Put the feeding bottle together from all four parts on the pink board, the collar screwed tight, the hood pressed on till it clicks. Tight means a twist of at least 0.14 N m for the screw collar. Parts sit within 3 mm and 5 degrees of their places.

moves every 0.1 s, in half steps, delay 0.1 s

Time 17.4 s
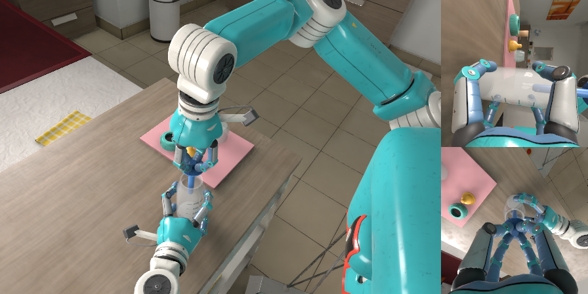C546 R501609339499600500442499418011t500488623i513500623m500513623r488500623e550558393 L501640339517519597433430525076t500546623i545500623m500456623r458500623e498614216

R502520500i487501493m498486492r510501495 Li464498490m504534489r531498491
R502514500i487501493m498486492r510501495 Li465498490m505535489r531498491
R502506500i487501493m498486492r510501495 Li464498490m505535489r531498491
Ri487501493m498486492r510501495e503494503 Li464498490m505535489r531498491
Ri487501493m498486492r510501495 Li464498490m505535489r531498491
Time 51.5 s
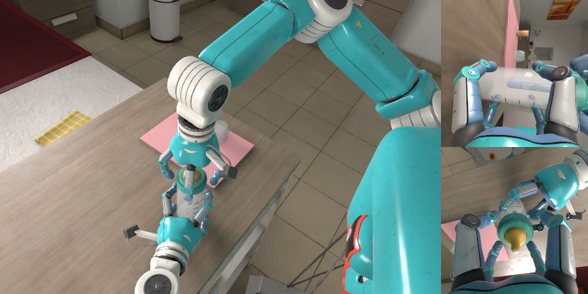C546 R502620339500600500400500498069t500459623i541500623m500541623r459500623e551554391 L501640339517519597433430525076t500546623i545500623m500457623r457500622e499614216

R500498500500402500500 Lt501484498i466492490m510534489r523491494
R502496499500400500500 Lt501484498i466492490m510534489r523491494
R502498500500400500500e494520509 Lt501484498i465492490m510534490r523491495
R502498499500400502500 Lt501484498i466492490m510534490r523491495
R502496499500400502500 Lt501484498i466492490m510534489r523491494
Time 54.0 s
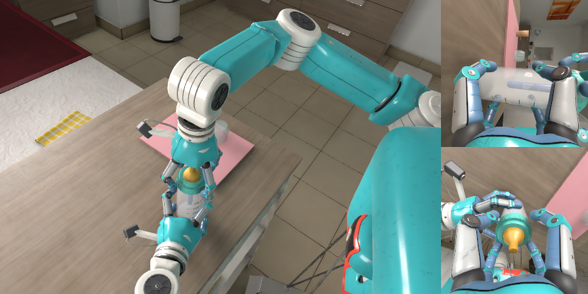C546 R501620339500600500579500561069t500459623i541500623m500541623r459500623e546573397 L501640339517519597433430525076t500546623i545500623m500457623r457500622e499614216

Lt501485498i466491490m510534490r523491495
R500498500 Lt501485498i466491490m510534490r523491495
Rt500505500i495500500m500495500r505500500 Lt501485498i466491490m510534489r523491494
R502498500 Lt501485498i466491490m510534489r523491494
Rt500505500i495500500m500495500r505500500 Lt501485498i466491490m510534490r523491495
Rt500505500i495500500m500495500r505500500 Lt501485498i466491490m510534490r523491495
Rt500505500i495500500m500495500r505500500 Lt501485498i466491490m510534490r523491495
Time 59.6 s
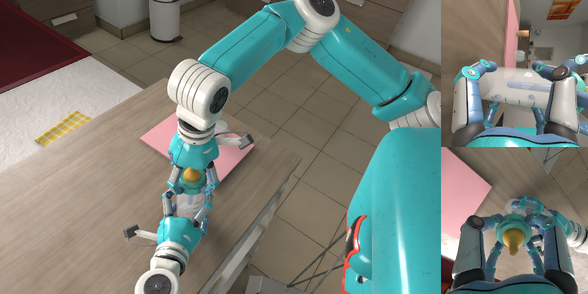C546 R502620339500600500432500426052t500467623i532500623m500532623r466500623e549561393 L501640339517519597433430526076t500546623i545500623m500456623r457500622e498614216

R500500498500526500500i487498496m498487496r515498496 Lt501485498i466491490m510534489r523490494
Ri487498496m498487496r515498496 Lt501485498i466491490m510534490r523490495
Ri487498496m498487496r515498496 Lt501485498i466491490m510534490r523490495
Ri487498496m498487496r515498496 Lt501485498i466491490m510534490r523490495
R502498500498502500500i487498496m498487496r515498496 Lt501485498i466491490m510534490r523490495
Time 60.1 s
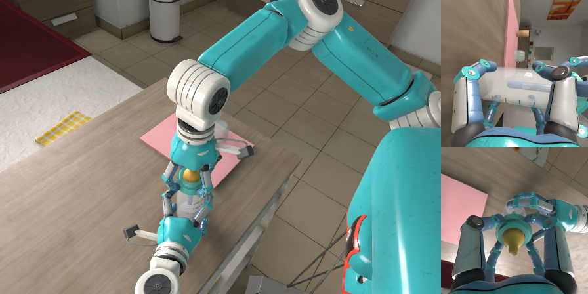C546 R501621339500600501418501443052t500467623i532500623m500532623r466500623e549559392 L501640339517519597433430526076t500546623i545500623m500456623r457500622e498614216

R502498500498518500500i487498496m498487496r515498496 Lt501485498i466491490m510534490r523490495
R500500500500536500500i487498496m498487496r515498496 Lt501485498i466491490m510534489r523490494
R500500498500554502500i487498496m498487496r515498496e504486493 Lt501485498i466491490m510534489r523490494
R502500499500568502500i487498496m498487496r515498496 Lt501485498i466490490m510534490r523490495
R502500500500578500500i487498496m498487496r515498496 Lt501485498i466490490m510534490r523490495
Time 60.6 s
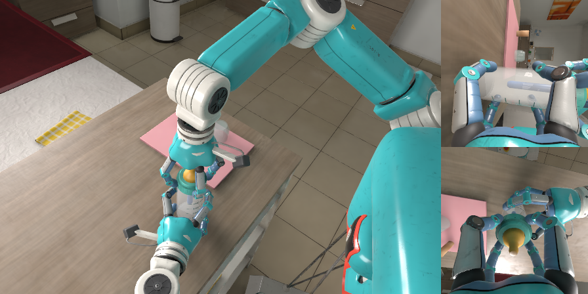C546 R501621339500600500404500473052t500467623i532500623m500532623r466500623e550557392 L501640339517519597433430526076t500546623i545500623m500456623r457500622e498614216

R500500500500580500500i487498496m498487496r515498496e506484491 Lt501486498i466490490m510534490r523490495
R500500500500580500500i487498496m498487496r515498496 Lt501486498i466490490m510534490r523490495
R502500500500574500500i487498496m498487496r515498496 Lt501486498i466490490m510534490r523490495
R502500500498562500500i487498496m498487496r515498496 Lt501485498i466490490m510534490r523490495
R502498500500546500500i487498496m498487496r515498496e506488493 Lt501486498i466490490m510534490r523490495
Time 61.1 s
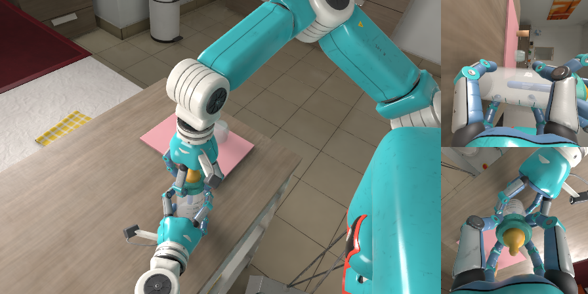C546 R501621339500600500410500543052t500467623i532500623m500532623r466500623e551553390 L501640339517519597433430526076t500546623i545500623m500456623r457500622e498614217

R502498500500526500500i487498496m498487496r515498496 Lt501486498i466490490m510534490r523490495
Ri487498495m498487496r515498495 Lt501486498i466490490m510534489r523490494
Ri487498496m498487496r515498496 Lt501486498i466490490m510534489r523490494
Ri487498496m498487496r514498496 Lt501486498i466490490m510534490r523490495
R500498498500504502500i487498496m498487496r514498496 Lt501486498i466490490m510534490r523490495
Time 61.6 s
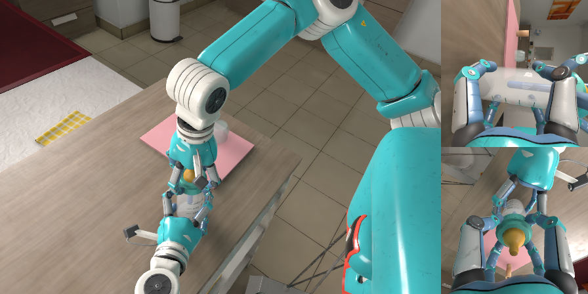C546 R501621339500600500418501558052t500467623i532500623m500532623r467500623e552552389 L501640339517519597433430526076t500546623i545500623m500456623r457500622e498614217

R502500500500518502500i487498496m498487496r514498496 Lt501486498i466490490m510534490r523490495
R502500500500536500500i487498496m498487496r514498496 Lt501486498i466490490m510534490r523490495
R500500500500556500500i487498496m498488496r514498496 Lt501486498i466490490m510534489r523490494
R500500500500570500500i487498496m498487496r514498496e508482485 Lt501486498i466490490m510534489r523490494
R502500500500578500500i487498496m498488497r514498496 Lt501486498i466490490m510534490r523490495
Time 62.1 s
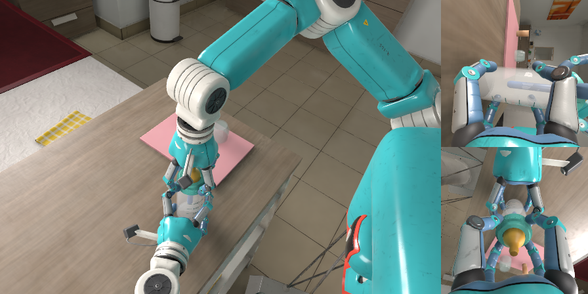C546 R501621339500600500442500581052t500467623i532500623m500532623r467500623e553551388 L501640339517519597433430526076t500546623i545500623m500456622r457500622e498614217

R502500500500580500500i487498496m498488497r514498496 Lt501486498i466490490m510534490r523490495
R502500500500580500500i487498496m498488497r514498496 Lt501486498i466490490m510534490r523490495
R502498500500574500500i487498496m498488497r514498496e509480482 Lt501486498i466490490m510534489r523490494
R502498499500562500500i487498496m498488497r514498496 Lt501486498i466490490m510534489r523490494
R500498498500546502500i487498496m498488497r515498496 Lt501486498i466490490m510534490r523490495
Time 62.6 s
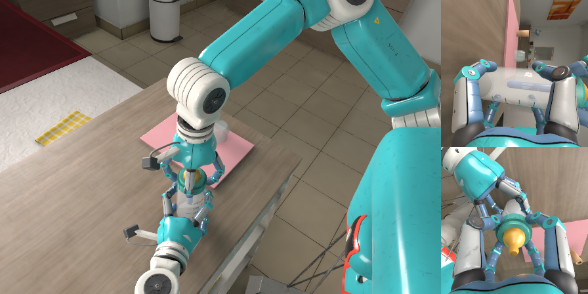C546 R501621339500600499510501600052t500467623i532500623m500532623r467500623e555546384 L501640339517519597433430526076t500546623i545500623m500456623r457500622e498614217

R502498500500526500500i487498496m498488497r514498496 Lt501486498i466490490m510533490r523490495
Ri487498496m498488497r514498496 Lt501486498i466490490m510534490r523490495
Ri487498496m498488497r514498496 Lt501486498i466490490m510534490r523490495
Ri487498496m498488497r514498496 Lt501486498i466490490m510534490r523490495
Rt500508498i490498497m498491498r511498497 Lt501486498i466490490m510534490r523490495
Rt500503499i497499499m499497499r504499499 Lt501486498i466490490m510534490r523490495
Rt500499500i501500500m500501500r499500500 Lt501486498i466490490m510534490r523490495
Rt500498500i502500500m500502500r498500500 Lt501486498i466490490m510534490r523490495
Rt500497500i503500500m500503500r497500500 Lt501486498i466490490m510534490r523490495
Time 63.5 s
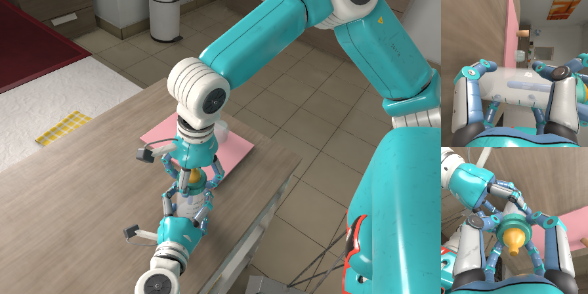C546 R501621339500600499526501597055t500465623i533500623m500534623r465500623e555544382 L501640339517519597433430526076t500546623i545500623m500457623r457500622e498614217

Rt500496500i504500500m500504500r496500500 Lt501486498i466490490m510534490r523490495
Rt500494500i507500500m500506500r495500500 Lt501486498i466490490m510534490r523490495
Lt501486498i466490490m510534490r523490495
Ri504500500m500504500r497500500 Lt501486498i466490490m510534490r523490495
Rt500499500 Lt501486498i466490490m510534490r523490495
Lt501486498i466490490m510534490r523490495
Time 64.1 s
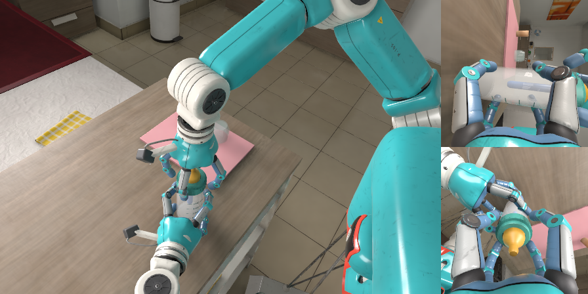C546 R501621339500600499526501597069t500459623i541500623m500540623r459500623e555544382 L501640339517519597433430525076t500546623i545500623m500457623r457500622e498614216

Lt501486498i466490490m510534490r523490495
Lt501486498i466490490m510534490r523490495
Lt501486498i466490490m510534490r523490495
Lt501486498i466490490m510534490r523490495
Lt501486498i466490490m510534490r523490495
Lt501486498i466490490m510534490r523490495
R500496500500498502500 Lt501486498i466490490m510534490r523490495
R500496500500486502500 Lt501486498i466490490m510534490r523490495
R502496499502472500500 Lt501486498i466490490m510534490r523490495
R502498499502460500500 Lt501486498i466490490m510534490r523490495
R502498499500452500500 Lt501486498i466490490m510534490r523490495
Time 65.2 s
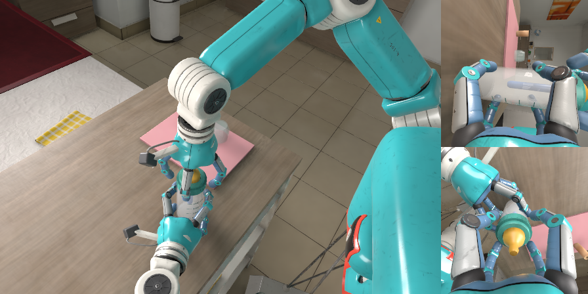C546 R501621339499600500512500599069t500459623i541500623m500541623r459500623e555545383 L501640339517519597433430525076t500546623i545500623m500457623r457500622e498614216

R502498500500446500500e495512511 Lt501486498i466490490m510534490r523490495
R502496500500440500500 Lt501486498i466490490m510534490r523490495
R502498499500434500500 Lt501486498i466490490m510534490r523490495
R502498500500430500500e493514513 Lt501486498i466490490m510533490r523490495
R502496500500424500500 Lt501486498i466490490m510534489r523490494
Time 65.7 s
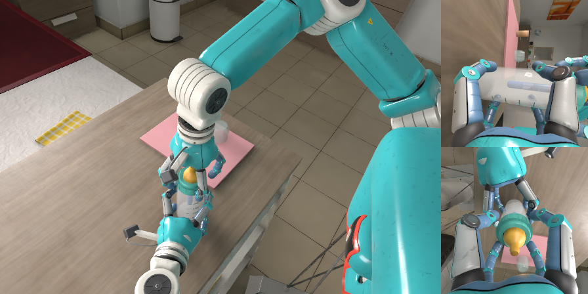C546 R501621339500600499456500590069t500459623i541500623m500541623r459500623e554549387 L501640339517519597433430525076t500546623i545500623m500457623r457500622e498614216

R502496499500420500500 Lt501486498i466490490m510534490r523490495
R500498500500416500500e491520510 Lt501486498i466490490m510534490r523490495
R500498500500412500500 Lt501486498i466490490m510533490r523490495
R502498500502408500500 Lt501486498i466490490m510534490r523490495
R502498499500406500500e494516509 Lt501486498i466490490m510533490r523490495
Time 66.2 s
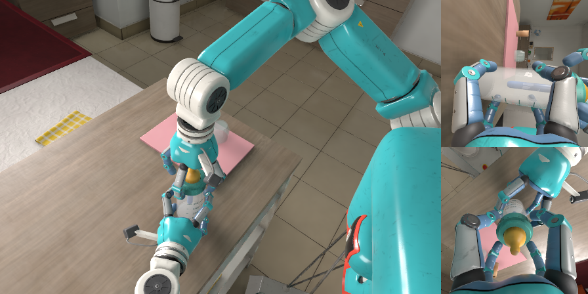C546 R501621339500600500405500531069t500459623i541500623m500541623r459500623e552554390 L501640339517519597433430525076t500546623i545500623m500457623r457500622e498614216

R502498499500404500500 Lt501486498i466490490m510534490r523490495
R500496498500402500500 Lt501486498i466490490m510534490r523490495
R502498500500402500500e494518509 Lt501486498i466490490m510534490r523490495
R502498500500400500500 Lt501486498i466490490m510534489r523490494
R502496500501400502500 Lt501486498i466490490m510534489r523490494
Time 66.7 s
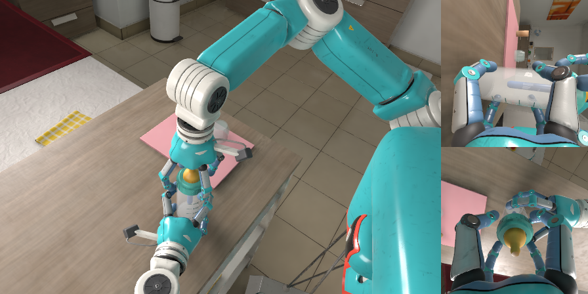C546 R501621339500600500418500442069t500459623i541500623m500541623r459500623e550559393 L501640339517519597433430525076t500546623i545500623m500457623r457500622e499614216

R500498498500400500500 Lt501486498i466490490m510533490r523490495
R502496499500402500500e495516505 Lt501486498i466490490m510533490r523490495
R502498499500400500500 Lt501486498i466490490m510533490r523490495
R502498499500402500500e495514503 Lt501486498i466490490m510534490r523490495
R500498500502406500500 Lt501486498i466490490m510534490r523490495
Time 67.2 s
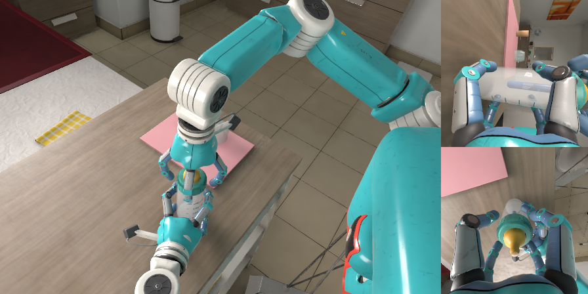C546 R501621339500600500500500400069t500459623i541500623m500541623r459500623e548564395 L501640339517519597433430525076t500546623i545500623m500457623r457500622e498614216

R502496500501408502500 Lt501486498i466490490m510534490r523490495
R502498500500410500500e499512506 Lt501486499i466490490m510534490r523490495
R502498500500414500500 Lt501486499i466490490m510533490r523490495
R500496498500416500500 Lt501486498i466490490m510534490r523490495
R502496499500422500500 Lt501485498i466490490m510533490r523490495
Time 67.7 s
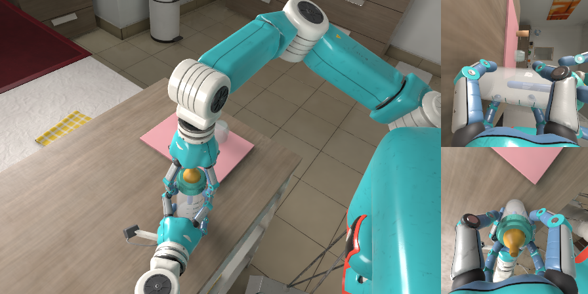C546 R501621339499600500576500435069t500459623i541500623m500541623r459500623e547568396 L501640339517519597433430525076t500546623i545500623m500457623r457500622e498614216

R502498499500428500500 Lt501485498i466490490m510533490r523490495
R502498499500432500500e498504500 Lt501486498i466490490m510534490r523490495
R502498500500436500500 Lt501486498i466490490m510534490r523490495
R502496500500444502500 Lt501486498i466490490m510534490r523490495
R502498500500450500500 Lt501486498i466490490m510534490r523490495
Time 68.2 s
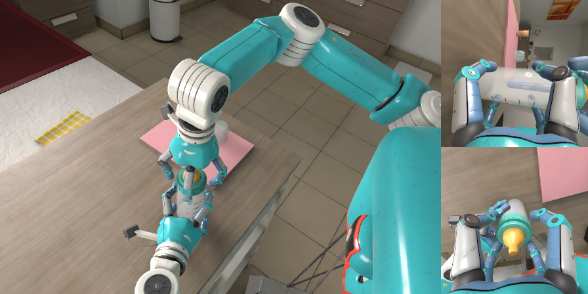C546 R501621339500600500600500495069t500459623i541500623m500541623r459500623e546571396 L501640339517519597433430525076t500546623i545500623m500457623r457500622e499614216

R500496500500458500500 Lt501486498i466490490m510534490r523490495
R500498498500464500500 Lt501486498i466490490m510534490r523490495
R502498500500480500500 Lt501486498i466490490m510533490r523490495
Lt501486498i466490490m510534490r523490495
Lt501486498i466490490m510534490r523490495
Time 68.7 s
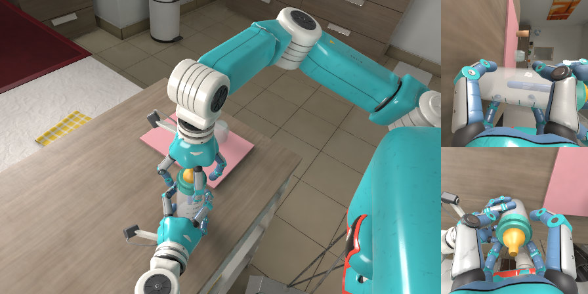C546 R501621339500600499597500526069t500459623i541500623m500541623r459500623e546573397 L501640339517519597433430525076t500546623i545500623m500457623r457500622e499614216

Lt501486498i466490490m510534490r523490495
Rt500504500i496500500m500496500r504500500 Lt501486498i466490490m510534490r523490495
Rt500505500i495500500m500495500r505500500 Lt501486498i466490490m510534490r523490495
Rt500505500 Lt501486498i466490490m510534490r523490495
Rt500505500i495500500m500495500r505500500 Lt501486498i466490490m510534490r523490495
Rt500505500i495500500m500496500r505500500 Lt501486498i466490490m510534490r523490495
Rt500505500i495500500m500496500r505500500 Lt501486498i466490490m510534490r523490495
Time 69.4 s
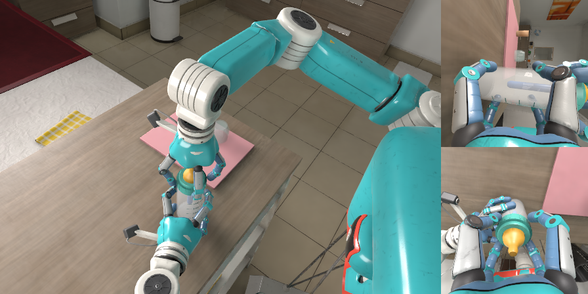C546 R501621339500600499597500525059t500464623i536500623m500536623r464500623e546573397 L501640339517519597433430525076t500546623i545500623m500457623r457500622e499614216

Rt500500499i495500500m500496500r499500500 Lt501486498i466490490m510534490r523490495
Rt500503499i498500499m500498499r503500499 Lt501486498i466490490m510534490r523490495
Rt500507498i493500498m500493498r509500498 Lt501486498i466490490m510533490r523490495
Rt500511498i488500497m500488497r515500497 Lt501486498i466490490m510534490r523490495
Rt500511497i487500496m500487496r515500496 Lt501486498i466490490m510534490r523490495
Lt501486498i466490490m510534490r523490495
Rm500487497 Lt501486498i466490490m510534490r523490495
Lt501486498i466490490m510534490r523490495
Lt501486498i466490490m510534490r523490495
Lt501486498i466490490m510534490r523490495
Lt501486498i466490490m510534490r523490495
R502496499502510500500 Lt501486498i466490490m510534490r523490495
R502496499502528500500 Lt501486498i466490490m510534490r523490495
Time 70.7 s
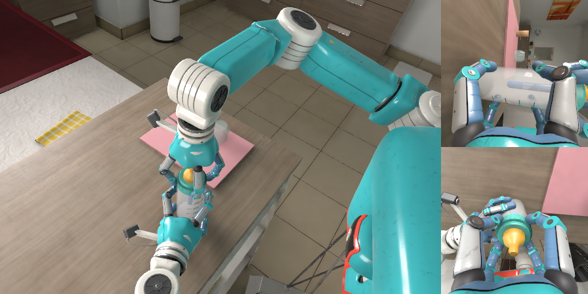C546 R501621339500600500597500524053t500467623i532500623m500533623r466500623e546573397 L501640339517519597433430525076t500546623i545500623m500457623r457500622e499614216

R502496499500546502500e502488499 Lt501486498i466490490m510533490r523490495
R502496500500562502500 Lt501486499i466490490m510534490r523490495
R502498500500572500500 Lt501486498i466490490m510534490r523490495
R502498500500574500500 Lt501486498i466490490m510534490r523490495
R502496499500566500500e504488499 Lt501486498i466490490m510533490r523490495
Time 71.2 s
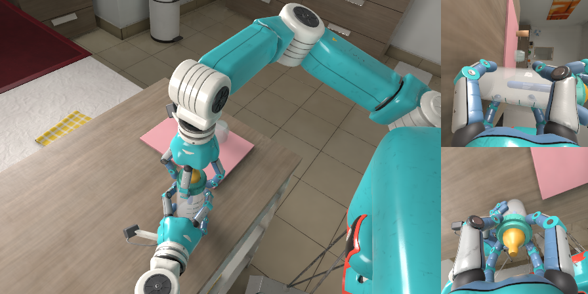C546 R501621339499600500596501471053t500467623i532500623m500533623r466500623e546571396 L501640339517519597433430525076t500546623i545500623m500457623r457500622e499614216

R502498499500556500500 Lt501486498i466490490m510533490r523490495
R502498500500538500500 Lt501486498i466490490m510533490r523490495
R502496500500516500500 Lt501486498i466490490m510533490r523490495
Lt501486498i466490490m510534490r523490495
Lt501486498i466490490m510534490r523490495
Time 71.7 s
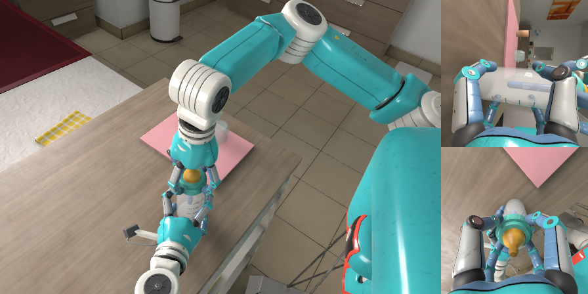C546 R502621339499600500580501440053t500467623i532500623m500533623r466500623e547569396 L501640339517519597433430525076t500546623i545500623m500457623r457500622e498614217

Lt501486498i466490490m510534490r523490495
Lt501486498i466490490m510533490r523490495
Lt501486498i466490490m510533490r523490495
Lt501486498i466490490m510534490r523490495
Lt501486498i466490490m510534490r523490495
Lt501486498i466490490m510534490r523490495
Lt501486498i466490490m510534490r523490495
Lt501486498i466490490m510534490r523490495
R502496500500504500500 Lt501486498i466490490m510534490r523490495
R502496499500520500500 Lt501486498i466490490m510533490r523490495
R502496499500538500500 Lt501486498i466490490m510533490r523490495
R502496499500556500500e503488497 Lt501486498i466490490m510534490r523490495
R502496500500568500500 Lt501486498i465490489m510534489r523490494
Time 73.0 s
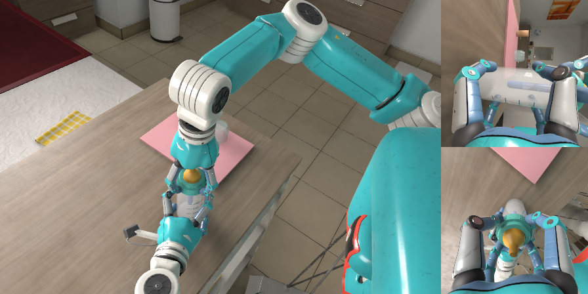C546 R502621339499600500566501425053t500467623i532500623m500533623r466500623e547569396 L501640339517519597433430526076t500546623i545500623m500457623r457500622e498614217

R502496500500572500500m499487496 Lt501486498i465490489m510534489r523490494
R502496499500572500500e505486497 Lt501486498i465490489m510534489r523490494
R502496499500564500500 Lt501486498i466490490m510533490r523490495
R502496499500550500500 Lt501486498i466490490m510533490r523490495
R502498500500528500500i488500497m499487496 Lt501486498i465490489m510533490r523490495
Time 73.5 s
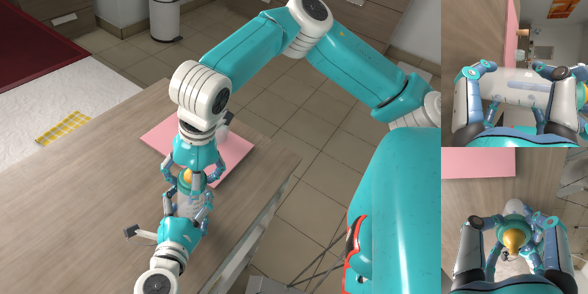C546 R502621339500600501510501400052t500467623i532500622m500533623r466500623e548565395 L502640339518519596434430526076t500546623i545500623m500456622r457500622e498614217

Rm499487496 Lt501486498i465490489m510534490r522490495
Rm499487496 Lt501486498i466490490m510534490r522490495
Rm499487496 Lt501486498i466490490m510534490r522490495
Rt500507498i491500497m499490497r511500497 Lt501486498i466490490m510534490r522490495
Rt500502499i497500499m500496499r504500499 Lt501486498i466490490m510534490r522490495
R502496500t500499500i501500500m500501500r499500500 Lt501486498i466490490m510534490r523490495
Rt500498500i502500500m500502500r498500500 Lt501486498i466490490m510534490r523490495
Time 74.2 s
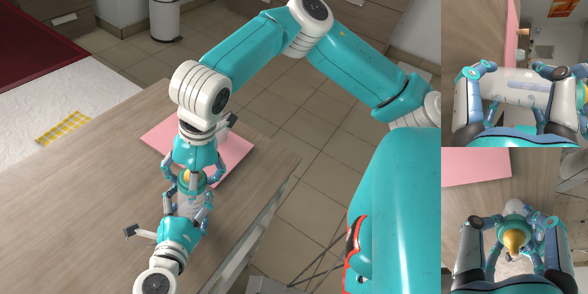C546 R502621339500600501504501400054t500467623i533500622m500534623r466500623e548565395 L502640339519519596434430527076t500546623i545500623m500456622r457500622e498613217

R502496500500504500500t500497500i504500500m500503500r498500500 Lt501486498i466490490m510533490r523490495
Rt500496500i505500500m500504500r497500500 Lt501486498i466490490m510533490r523490495
Rt500493500i507500500m500507500r494500500 L502498499t501486498i466490490m510533490r523490495
Lt501486498i466490490m510533490r523490495
R500498498i504500500m500504500r497500500 Lt501486498i466490490m510533490r523490495
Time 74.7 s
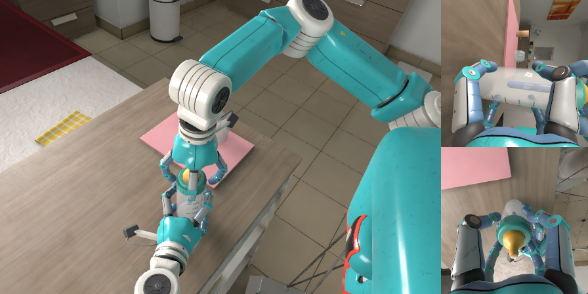C546 R502621339500600501502501400064t500462623i538500623m500539623r461500623e548565395 L501640339517519597433430525076t500546623i545500623m500457623r457500622e498614216

Lt501486498i466490490m510533490r523490495
Lt501486498i466490490m510533490r523490495
Lt501486498i466490490m510533490r523490495
Lt501486498i466490490m510533490r522490495
Lt501486498i466490490m510533490r522490495
Lt501486498i466490490m510533490r523490495
Lt501486498i466490490m510533490r523490495
Lt501486498i466490490m510533490r523490495
R502494500 Lt501486498i466490490m510533490r522490495
R502484500500502500500 Lt501486498i466490490m510533490r522490495
R502472499 Lt501486498i466490490m510533490r523490495
R502464499500504500500 Lt501486498i466490490m510533490r523490495
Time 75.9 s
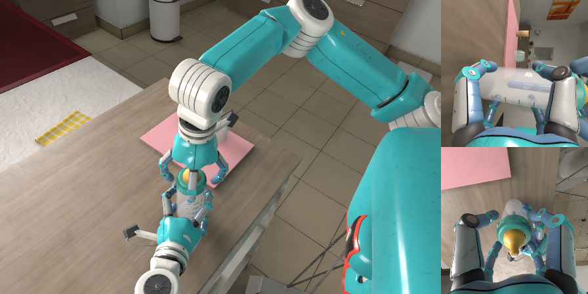C546 R502620339500600501501501400071t500458623i541500623m500542623r458500623e548564395 L501640339517519597433430525076t500546623i545500623m500457623r457500622e498614216

R501458502500506500500e509480498 Lt501486498i466490490m510533490r523490495
R500454506500506500500e513474499 Lt501486498i466490490m510533490r522490495
R501450511500506500500 Lt501486498i466490490m510533490r522490495
R505448520500506500500 Lt501486498i466490490m510533490r522490495
R509448529500506500500 Lt501486498i466490490m510533490r523490495
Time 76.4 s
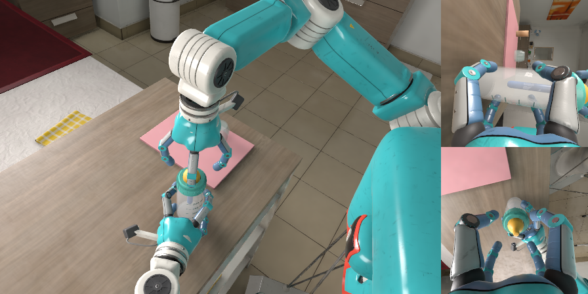C546 R502609341500600500496500400071t500458623i541500623m500542623r458500623e550558394 L501640339517519597433430525076t500546623i545500623m500457623r457500622e498614216

R512456542500508500500 Lt501486498i466490490m510533490r523490495
R516468553500508500500 Lt501486498i466490490m510533490r522490495
R517480564500508500500 Lt501486498i466490490m510533490r522490495
R518490570500510500500e535494552 Lt501486498i466490490m510533490r522490495
R517500572500510500500 Lt501486498i466490490m510533490r523490495
